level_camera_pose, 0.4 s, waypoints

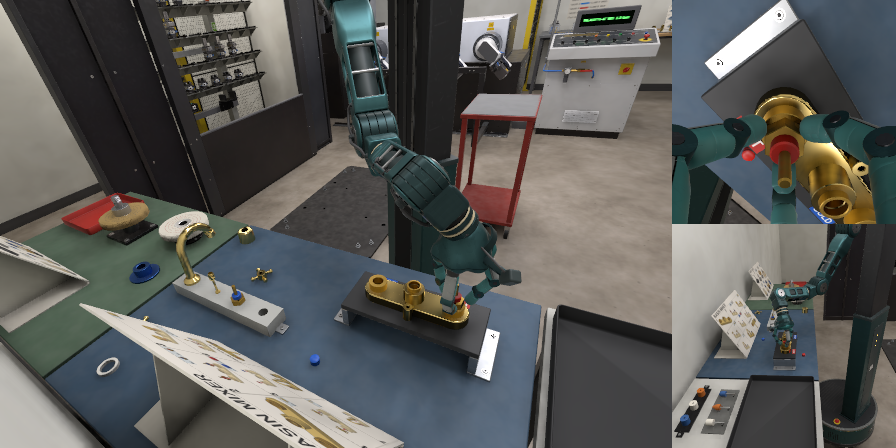R 170 450 422, 0 100 0, -100 0 10, 30, tips 0 -23 151, 19 11 151, -21 12 152. Base. Camera 568, -6 54 84, 99 10 0
R543613355500600500400500510030t500500500i500500500m500500500 B500500500

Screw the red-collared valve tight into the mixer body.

R542613356500600500400500509037t500497501i503502501m497501500
